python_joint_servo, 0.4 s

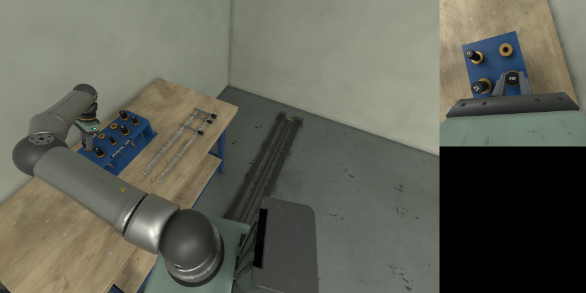R joints 7 76 -64 67 -93 -92 45, 620 -286 157, 20 43 -88, 90 -43 0, 26. Torso joints 584. Base. Camera -50 78 827, 14 -58 -80, -97 -24 0
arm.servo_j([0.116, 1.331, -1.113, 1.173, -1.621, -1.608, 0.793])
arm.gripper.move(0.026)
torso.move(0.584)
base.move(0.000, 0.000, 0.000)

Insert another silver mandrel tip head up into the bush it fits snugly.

arm.servo_j([0.117, 1.332, -1.111, 1.174, -1.620, -1.606, 0.790])
arm.gripper.move(0.041)
